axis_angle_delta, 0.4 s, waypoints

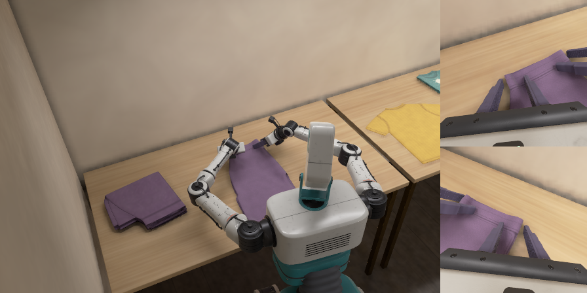R 742 -36 820, 57 40 -72, 52 -85 -6, 53. L 718 124 820, 63 -15 -77, -15 -99 7, 54. Base. Camera -835 524 2278, 73 -16 -66, -27 -96 -6

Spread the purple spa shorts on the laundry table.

right position: -0.1 0.3 -0.7; rotation: -0.91 0.41 0.05 0.8; gripper: 4.4
left position: 0.0 -0.2 -0.7; rotation: -0.59 0.77 0.22 0.5; gripper: 4.4
base: 0.0 0.0 0.0
